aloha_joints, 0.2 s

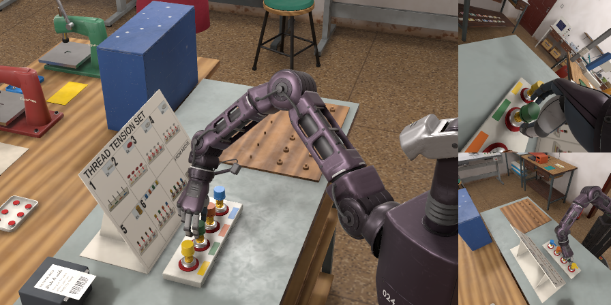R joints 8 126 -65 94 11 48 66, 267 -514 86, 0 0 -100, 83 56 0, 46, tips 13 10 104, 20 68 105, 5 68 105, -8 34 55, -18 33 50. Torso joints 606. Base. Camera 860 538 1127, -45 -69 -57, -83 56 -2
[0.132, 2.194, -1.139, 1.639, 0.195, 0.836, 1.148, 0.57, 0.013, 0.010, 0.104, 0.020, 0.068, 0.105, 0.005, 0.068, 0.105, -0.008, 0.034, 0.055, -0.018, 0.033, 0.050, 0.606, 0.000, 0.000, 0.000]

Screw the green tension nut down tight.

[0.023, 2.086, -0.952, 1.425, -0.047, 1.180, 0.982, 0.53, 0.013, 0.013, 0.104, 0.020, 0.065, 0.105, 0.005, 0.065, 0.105, -0.008, 0.034, 0.056, -0.017, 0.032, 0.050, 0.606, 0.000, 0.000, 0.000]
